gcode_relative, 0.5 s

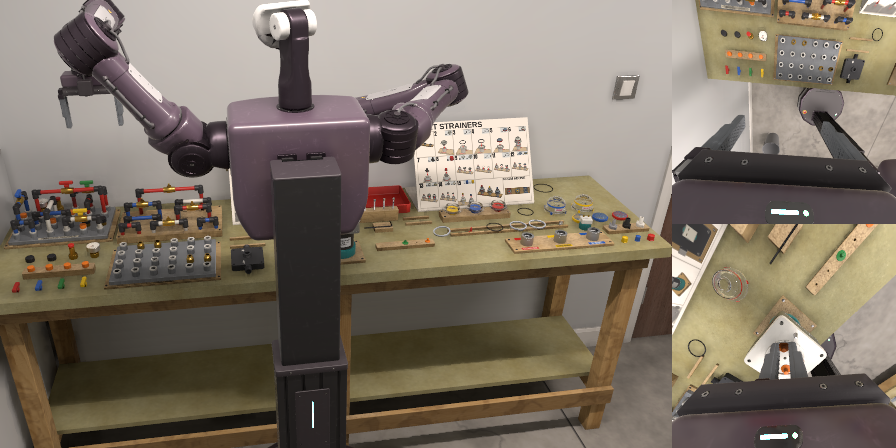R 423 -177 165, 0 0 -100, -71 -71 0, 13. L 314 466 497, 0 0 -100, 0 -100 0, 110. Base. Camera -1292 133 1064, 86 -14 -49, -16 -99 0

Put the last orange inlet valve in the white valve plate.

T1 G91 G1 X0.4 Y-18.9 Z28.4 A-0.2 B0.0 C-4.6 S19.6
T2 G91 G1 X0.0 Y0.6 Z-0.2
